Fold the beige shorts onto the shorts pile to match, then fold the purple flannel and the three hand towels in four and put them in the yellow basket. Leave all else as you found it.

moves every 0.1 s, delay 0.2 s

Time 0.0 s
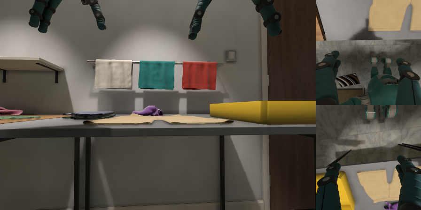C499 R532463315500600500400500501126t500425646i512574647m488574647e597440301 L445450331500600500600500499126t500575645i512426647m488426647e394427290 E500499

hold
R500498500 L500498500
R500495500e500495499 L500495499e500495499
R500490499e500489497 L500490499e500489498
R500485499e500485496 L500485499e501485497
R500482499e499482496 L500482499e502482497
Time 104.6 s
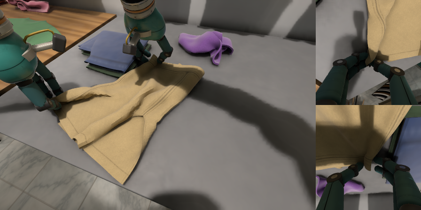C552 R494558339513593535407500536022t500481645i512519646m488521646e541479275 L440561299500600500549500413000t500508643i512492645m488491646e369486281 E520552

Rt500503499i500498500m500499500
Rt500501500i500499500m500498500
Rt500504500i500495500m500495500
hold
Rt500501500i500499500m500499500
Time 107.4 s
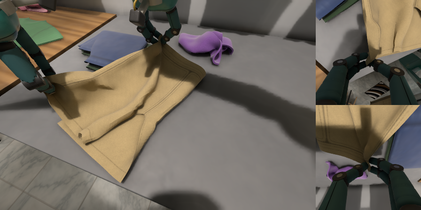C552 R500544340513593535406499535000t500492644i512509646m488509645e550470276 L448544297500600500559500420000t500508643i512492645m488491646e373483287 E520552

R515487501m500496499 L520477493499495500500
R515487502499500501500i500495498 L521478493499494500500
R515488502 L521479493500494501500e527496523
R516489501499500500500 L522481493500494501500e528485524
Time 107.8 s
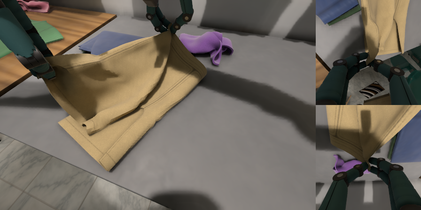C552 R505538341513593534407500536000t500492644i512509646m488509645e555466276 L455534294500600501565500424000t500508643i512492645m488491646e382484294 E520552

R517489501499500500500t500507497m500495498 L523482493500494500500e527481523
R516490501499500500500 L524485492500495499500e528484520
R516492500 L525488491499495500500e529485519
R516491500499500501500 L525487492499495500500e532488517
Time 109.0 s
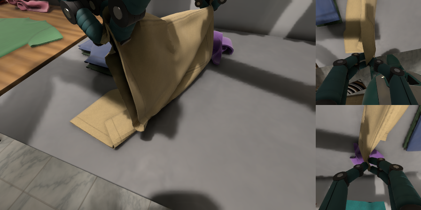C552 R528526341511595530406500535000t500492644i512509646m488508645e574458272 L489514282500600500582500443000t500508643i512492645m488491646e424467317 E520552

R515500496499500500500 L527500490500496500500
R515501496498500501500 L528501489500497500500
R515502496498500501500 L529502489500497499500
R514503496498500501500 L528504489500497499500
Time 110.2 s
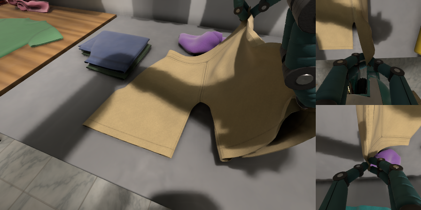C552 R546528335509597524406500535000t500492644i512509646m488508645e588459264 L525518268500600500591500458000t500507643i512492645m488491646e466468311 E520552

R515510495498500501500 L526512490500498499500
R516511495497500501500 L525514490500498499500
R515511495497500501500 L525515490
R515513495497500501500 L524517490500499500500
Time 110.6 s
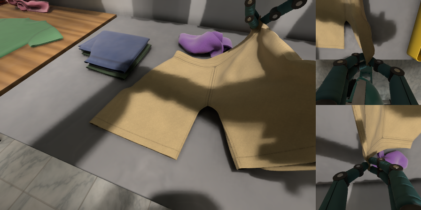C552 R554532333507598520406500535000t500492644i512509646m488508645e593461262 L539523263500600500592500461000t500507643i512492645m488491646e477470305 E520552

R515514495497500501500 L523518491500498500500
R514514495497500501500 L522518491500498499500
R513515495497500501500 L522519491500498499500
R513516496498500501500 L520520492
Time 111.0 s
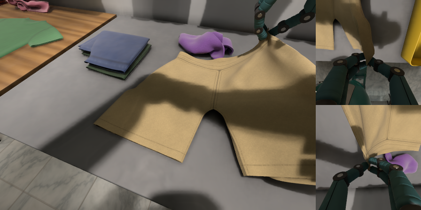C552 R561537331506599516406500535000t500492644i512509646m488508645e596464259 L549530259499600500593501463000t500507643i512492645m488491646e486473298 E520552

R512517496498500501500 L518521492
R511515496497500501500 L516520494
R509514497 L513519495
R506511498498500500500 L509515496
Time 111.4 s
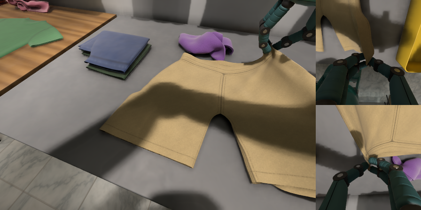C552 R566544328504599512406500535000t500492644i512508646m488508645e598468257 L558539255500600500594500465000t500507643i512492645m488491646e493477291 E520552

R504508498e499501501 L506510497
L503505499
hold
R500500500
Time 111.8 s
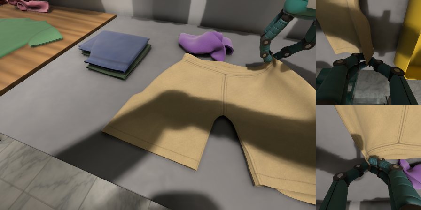C552 R569549327504600509406500535000t500492644i512508646m488508645e598470257 L562545253500600500594500465000t500507643i512492645m488491645e496480286 E520552

hold
E498500
E482500
E455500
E431500
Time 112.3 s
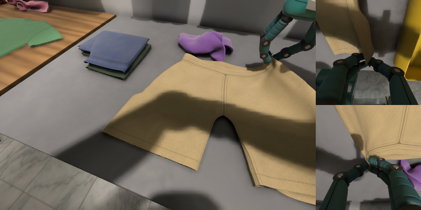C552 R569550327504600509406500535000t500492644i512508646m488508645e598470257 L563546253500600500594500465000t500507643i512492645m488491645e496480286 E520552

E426500
E444500
hold
hold
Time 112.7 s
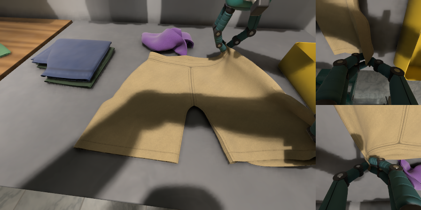C552 R541550343501600509400500508000t500492644i512508646m488508645e587470284 L555546271500600500600500492000t500507643i512492645m488491645e482480284 E504552

hold
hold
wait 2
R498498500 L497497500
R495496500 L494493499
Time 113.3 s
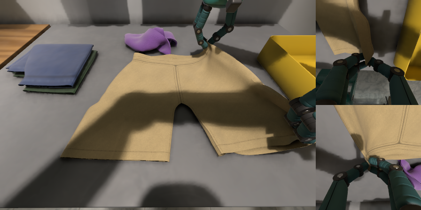C552 R533550346500600509400500501000t500492644i512508646m488508645e584470290 L552546275500600500600500499000t500507643i512492645m488491645e478480283 E500552

R492494500 L490489499
R489493500 L486486499
R487491500 L482483499
R486490500499500500500 L479482499
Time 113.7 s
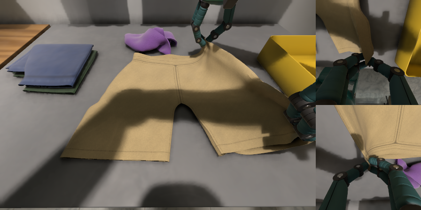C552 R531548346500600509400500501000t500492644i512508646m488508645e583470291 L549542275500600500600500499000t500507643i512492645m488491645e476479285 E500552

R486492500 L477483499
R486494500 L477485500500500500500
R487494500500499501500 L476487500500500499500
R488495500 L475488500500500498500
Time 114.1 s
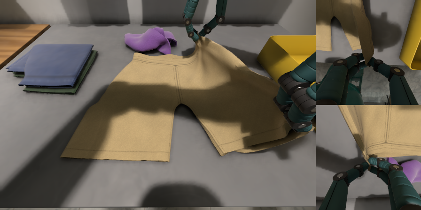C552 R524544346500600509400500501000t500492644i512508646m488508645e579468292 L540535274501600500600499499000t500507643i512492645m488491645e467475289 E500552

R487496499500500500500 L474488500500500498500
R487496499 L473488500500500497500e470501506
R488496500 L473490500499500497500m500505498
R487497501 L473492500499500497500
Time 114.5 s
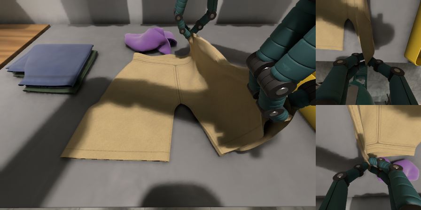C552 R519542346500600509400500501000t500492644i512508646m488508645e575468293 L528529274504600501600496499000t500507643i512492645m488491645e456473293 E500552

R487498501 L473494500500500498500
R487498500 L472495500500500498500
R487499500 L472498500500500496500
R486500500 L472500499500500495500
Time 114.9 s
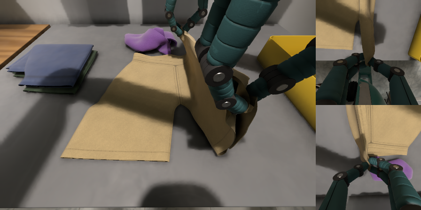C552 R513541346500600509400500501000t500492644i512508646m488508645e570468294 L516526274509600501600491499000t500508643i512492645m488491645e441474295 E500552

R486502500501500500500e488498502 L471503500499500495500
R485503500 L471505500499500495500
R486504500 L472507500500500494500
R486503500501500500500 L472507501500500494500
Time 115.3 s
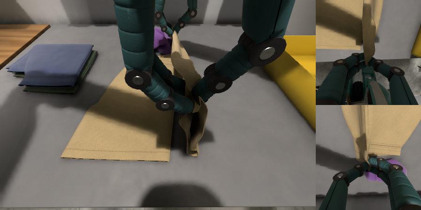C552 R507541346500600509400500501000t500492644i512508646m488508645e565467295 L504526274517599500599483499000t500508643i512492645m488491645e424476294 E500552

R486503500 L472508501500500494500
R485504500 L473510500500500494500
R485505500 L473511500500500495500
R486506500501500500500 L474512500500500495500
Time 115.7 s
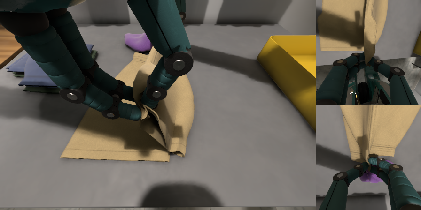C552 R501542346500599510400500501000t500492644i512508646m488508645e559469295 L493529274525597500597475499000t500508643i512492645m488491645e405480287 E500552

R487507500 L475514499500500494500
R487508500501500500500 L476516499500500494500
R487508500 L476517500500500494500
R487509500501500500500 L477518500500500495500
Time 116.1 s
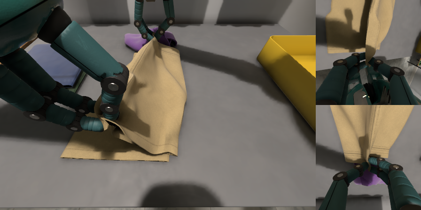C552 R494545346500599511400500501000t500492644i512508646m488508645e552471295 L480536274534594500594466499000t500508643i512492645m488491645e387482276 E500552

R488509500 L478519500500500495500
R488510500501500500500 L479519499500500496500
R488511499 L479519499500500497500
R489511499501500500500 L481520500500500497500e486494479
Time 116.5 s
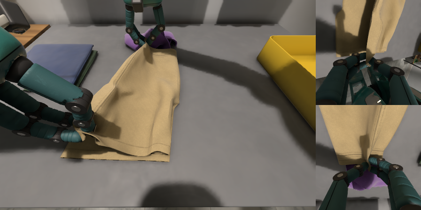C552 R489549346500599512400500501000t500492644i512508646m488508645e546474294 L470544274542591500591458499000t500508643i512492645m488492645e374483262 E500552

R491511500 L483519500
R493510500501500500500 L486516500500500498500
R495509499 L490513500
R496505500 L493509500501500499500
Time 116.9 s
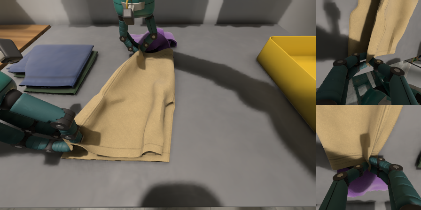C552 R484555346500599513400500501000t500492644i512508646m488508645e540477292 L462552274545589500589455499000t500508643i512492645m488492645e368481252 E500552

hold
L499501500
hold
hold
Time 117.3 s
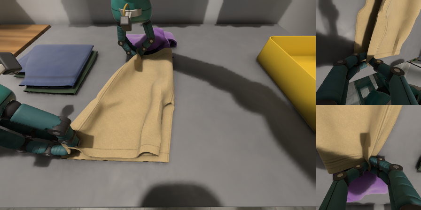C552 R483557346500599514400500501000t500492644i512508646m488508645e538479291 L460556274547588500588453499000t500508643i512492645m488492645e366482249 E500552

R500501500t500506498i500495498m500496499 L501501499t500496499m500504499
R500502501t500500499i500500499m500501500 L501502499t500501500i500498500m500499500
Rt500493501i500506500m500506501 L501502499t500507502i500493502m500494501
R500501500 L501501499t500508502i500493502m500493501
Rt500486502i500513501m500511501 Lt500514502i500489502m500488501
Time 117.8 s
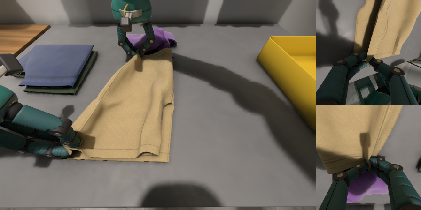C552 R483557346500599514400500501000t500492644i512509646m488509646e537479291 L460556274547588501588453499000t500509644i512491645m488491646e366482249 E500552

R501501500t500490501i500509501 Lt500509501m500492501
Rt500493500 Li500494500m500495500
Rt500498500i500502500
hold
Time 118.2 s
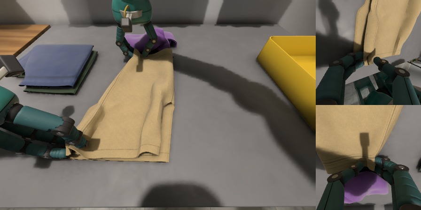C552 R483557346500599514400500501021t500480646i512519647m488518646e537479291 L460556274547589501589453499022t500520646i512482647m488481647e366482249 E500552

Rt500497500i500503500m500503500 Lt500503500i500497500m500496500
Rm500503500 Li500497500
Rt500497500 Lt500503500i500497500
hold
hold
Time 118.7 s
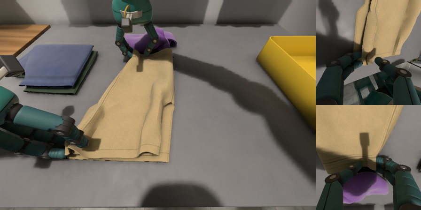C552 R483557346500599514400500501030t500476645i512523647m488523647e537479291 L460556274547588501588453499030t500524646i512477647m488477647e366482249 E500552

hold
R497501500 L499500500499500501500
R493501500501500500500 L497499501499500502500
R489500499502500500500 L494498501500500503500
R487499499502500500500 L492497501500499504500
R488499499502499500500 L492496501500499506500
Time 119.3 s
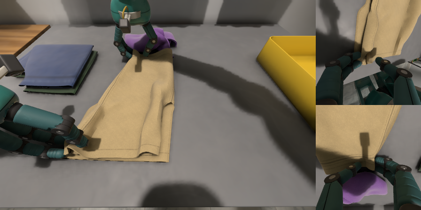C552 R481558346500599514400500501031t500475646i512524647m488524647e536480291 L460556274545589500589455499032t500525646i512476647m488476647e366482249 E500552

R490498499502499500500t500499500i500501500m500501500 L493495502500500506500t500501500i500499500m500499500
R495497499 L495493502500500506500
R499495498t500498500i500502500m500502500 L495492502499500506500t500502500i500498500m500498500
R501492498 L496491503499500505500i500499500
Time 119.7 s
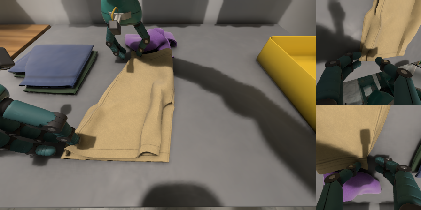C552 R476557346500599517400500500032t500475646i512524647m488524647e532480290 L456555275538592500592462500032t500525646i512476647m488476647e366480250 E500552

R501490498t500498500i500502500m500502500e506490505 L496490504500500505500t500502500i500498500m500498500
R500487497t500499500 L496489503500500505500m500499500
R500485497t500499500i500502500m500502500 L496488504500500505500m500499500
R501482497t500499500m500501500 L497487505500500506500m500499500
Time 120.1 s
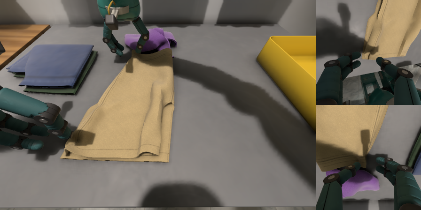C552 R476554345500598518400500500035t500473646i512525647m488525647e533477291 L454551276531595500595469500035t500527646i512475647m488474647e367478253 E500552

R501482496m500501500 L498486504500500506500t500501500i500499500
R501481496t500499500 L499486504500500505500m500499500
R501482497 L500487504500500504500
R501487498 L500490503500500503500
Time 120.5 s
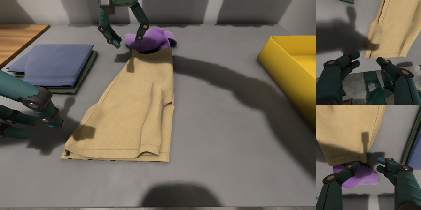C552 R476546343500598518400500500038t500472646i512527647m488527647e537472293 L452545278522597500597478500038t500528646i512473647m488473647e369474257 E500552

R501491498 L500493502
R501495499
L500499501
hold
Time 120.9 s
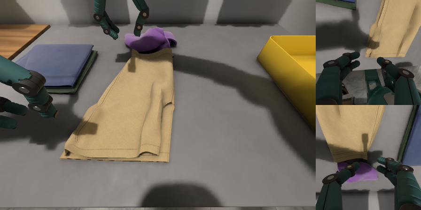C552 R477541342500598517400500500039t500471646i512527647m488527647e539468294 L452540279518598500598482500039t500528646i512473647m488473647e370472259 E500552

hold
R504498498 L500499504500503501500t500501500i500499500m500499500
R509496497 L501498508500505502500t500502500i500498500m500498500
R515494496499501500500 L502496513500507503500
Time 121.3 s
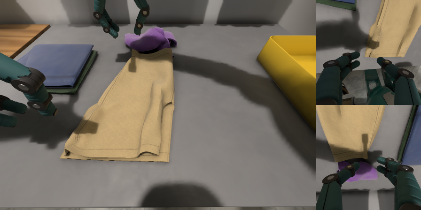C552 R477540342500598517400500500039t500471646i512527647m488527647e540468294 L452540279518598500598482500039t500528646i512473647m488473647e370472259 E500552

R520492494498501500500 L502495517501509503500i500498500m500498500
R524490492498500500500e527489503 L503494520501512503500
R527489491498500500500e529488502 L503494522501514504500t500502500i500498500m500498500
R527489491498500500500e530490501 L503495522502514504500
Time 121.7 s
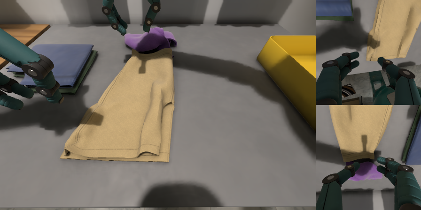C552 R484536340500599516400500501039t500471646i512527647m488527647e547466295 L453538286514599499598486487042t500530646i512471647m488471647e373472264 E500552

R528491490497500500500 L503496522502514504500t500502500i500498500m500498500
R527490490497500499500 L503496522501514505500
R526489491497500499500 L503496521501514505500t500502500i500498500m500498500
R526490491 L503498521502514504500e514495513
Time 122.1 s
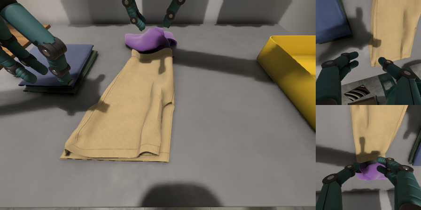C552 R495532336500599513400500501039t500471646i512527647m488527647e561462295 L454536294508600498594492468045t500532646i512469647m488469647e379471270 E500552

R526491490498500500500 L504499521502514504500m500498500
R526491490498500500500 L504499520501514503500
R526493490497500500500 L505500519501514502500t500501500i500499500
R525492490 L508500519501514501500
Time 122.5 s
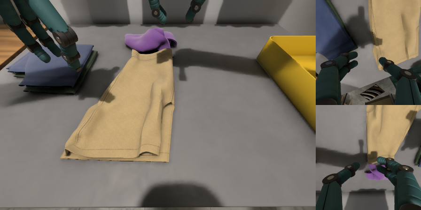C552 R508527331500599510400500500039t500471646i512527647m488527647e573458293 L456535305500600499584499446049t500533646i512468647m488467647e386470277 E500552

R525492490498500500500e523491492 L510501518501514500500t500502500i500498500m500499500
R525493490497500500500 L513502517500514500500
R525494490 L515502517500514500500m500499500
R525494490498500499500 L516502517500515500500
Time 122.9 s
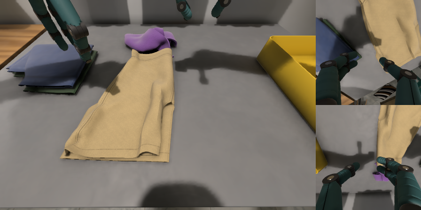C552 R520524326500600507400500501039t500471646i512527647m488527647e585455290 L459535313499600500570501429051t500535646i512467647m488467647e391470281 E500552

R525494490 L517502516501515500500m500499500
R524494490498500500500 L519503516501514500500
R524495489497500500500 L520504516500514500500t500501500i500499500m500499500
R525496489 L520504516500515500500m500499500
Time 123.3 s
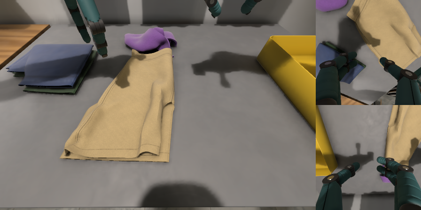C552 R529521322501600505400501500039t500471646i512527647m488527647e595453285 L466536320499600500555500416052t500535646i512466647m488466647e400471286 E500552

R524497489498500500500 L519504516501515500500
R524499488498500500500 L518505516501514500500
R524500488 L517506517500514500500
R524500487499500500500e519494482 L518509519500514499500
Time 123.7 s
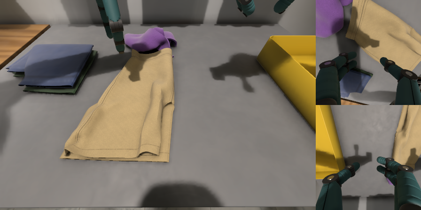C552 R541519316500600501400500500039t500471646i512527647m488527647e604452279 L476538328499600500532501405054t500536646i512465647m488465647e410473291 E500552

R523500486 L518513519500514499500
R521500487 L516515516501513500500
R518501488 L514515513501511500500
R514500491 L511511511501508500500
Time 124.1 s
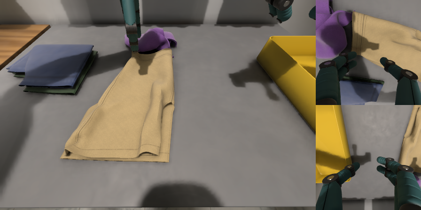C552 R551520311500600501400500501039t500471646i512527647m488527647e613450271 L483542335500600500513500401054t500536646i512465647m488465647e421475293 E500552

R509499494 L507508508501506500500
R504500497 L503504504
L501501501500501500500
hold
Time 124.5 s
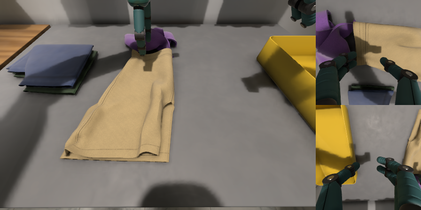C552 R557520307500600500400500500039t500471646i512527647m488527647e618449265 L488547340500600501499501400054t500536646i512465647m488465647e429477294 E500552

hold
L500502500
L500505500
L500508499
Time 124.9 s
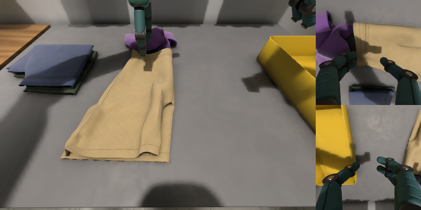C552 R557520307500600500400500500039t500471646i512527647m488527647e618449265 L488548340500600501499501400054t500536646i512465647m488465647e430478294 E500552

L499510499
L499513499
L500514499
L500513499500499499500
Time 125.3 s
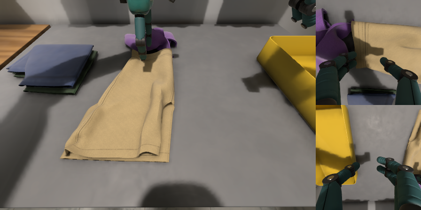C552 R557520307500600500400500500039t500471646i512527647m488527647e618449265 L488551340500600501499501400054t500536646i512465647m488465647e430479294 E500552

L500511499
L500508499
L501505499
hold
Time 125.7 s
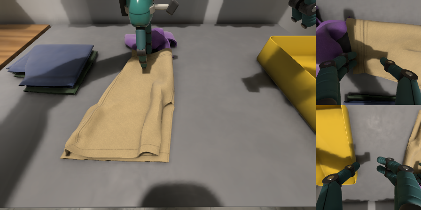C552 R557520307500600500400500500039t500471646i512527647m488527647e618449265 L488557339500600500500500400054t500536646i512465647m488465647e431482293 E500552

L500501500
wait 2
L500501500
L500502500
L500503500
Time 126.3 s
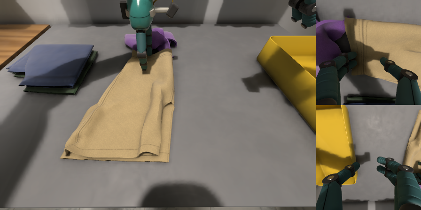C552 R557520307500600500400500500039t500471646i512527647m488527647e618449265 L488558339500600501500501400054t500536646i512465647m488465647e431483293 E500552

L500503500
L500503500
L500504500
L500504500
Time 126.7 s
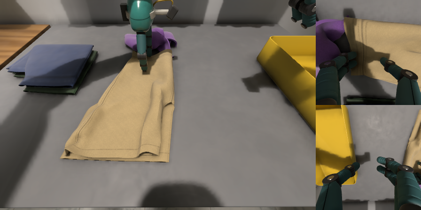C552 R557520307500600500400500500039t500471646i512527647m488527647e618449265 L488559339500600501500501400054t500536646i512465647m488465647e431484293 E500552

L500504500
hold
Li500499500m500499500
hold
